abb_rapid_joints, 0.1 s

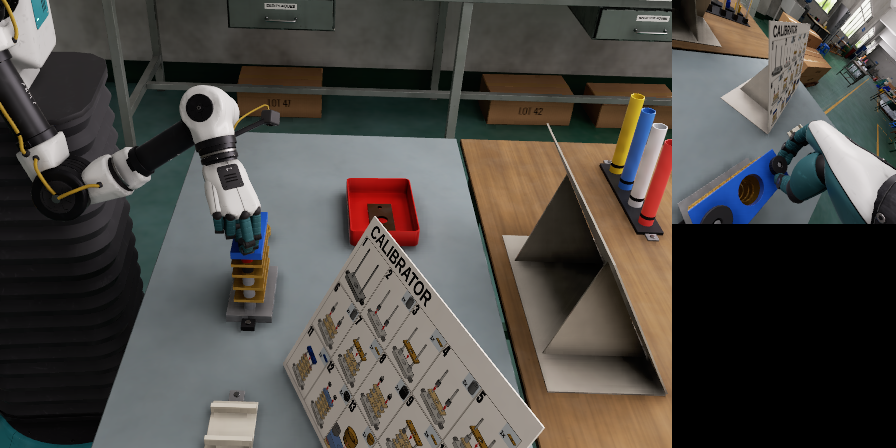R joints 17 14 106 -21 -106 57, 444 -393 964, 0 0 -100, 37 -93 0, 17, tips 11 30 123, 19 64 125, 7 61 124, -10 43 55, -22 42 50. Torso joints 400. Base. Camera 499 -1347 1683, 8 81 -58, 100 -8 3
MoveAbsJ [17.4,13.8,105.6,-21.0,-105.6,57.3], vmax, fine, tool0;
g_MoveTo 17.3;
Set_thumb [10.6,29.8,123.3];
Set_index [19.0,63.6,125.0];
Set_middle [6.8,60.7,124.1];
Set_ring [-10.0,43.0,55.4];
Set_little [-21.9,41.7,50.4];
Set_torso [400.2];
Set_base [0.0,0.0,0.0];

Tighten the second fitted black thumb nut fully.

MoveAbsJ [19.0,12.4,103.5,-23.9,-107.2,60.3], vmax, fine, tool0;
g_MoveTo 1.6;
Set_thumb [22.7,66.4,105.8];
Set_index [19.9,38.8,114.2];
Set_middle [5.7,47.0,117.2];
Set_ring [-10.6,42.7,55.6];
Set_little [-21.5,41.8,50.5];
Set_base [0.1,0.1,0.0];
